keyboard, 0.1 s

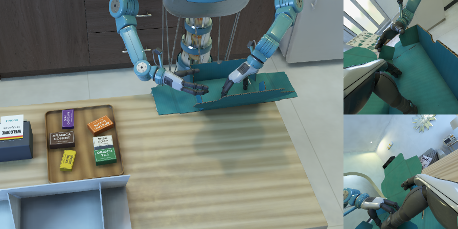R 173 1329 1425, 97 8 22, 23 -14 -96, 96, tips 19 -11 123, 21 106 124, 5 106 125. L 313 1406 1447, -1 100 -2, 84 1 54, 88, tips 15 6 124, 21 -98 126, 4 -97 125. Base. Camera 2222, 4 73 68, 100 -5 0

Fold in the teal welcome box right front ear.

R> f1 w1 k1 x15 thumb 0 6 0 index 0 -7 1 middle 0 -6 0 L> x2
